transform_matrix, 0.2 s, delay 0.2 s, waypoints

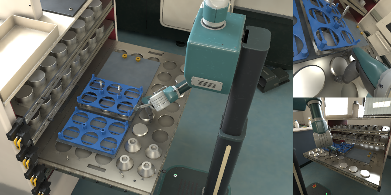R 301 -125 24, 1 0 -100, 61 -79 1, 68, tips 15 5 124, 24 88 126, 6 87 125, -10 40 62, -21 39 56. Base. Camera -23 999 1394, 19 -66 -73, -96 -29 1
matrix: 0.789 0.614 0.008 0.301 0.614 -0.789 -0.003 -0.125 0.005 0.007 -1.000 0.024; gripper: 0.068; thumb: 0.015 0.005 0.124; index: 0.024 0.088 0.126; middle: 0.006 0.087 0.125; ring: -0.010 0.040 0.062; little: -0.021 0.039 0.056
base: 0.000 0.000 0.000

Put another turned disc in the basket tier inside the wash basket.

matrix: 0.790 0.614 0.011 0.301 0.614 -0.790 -0.007 -0.126 0.004 0.012 -1.000 0.032; gripper: 0.054; thumb: 0.018 0.043 0.118; index: 0.023 0.069 0.125; middle: 0.006 0.069 0.122; ring: -0.010 0.041 0.057; little: -0.021 0.040 0.053
base: 0.001 0.001 0.000
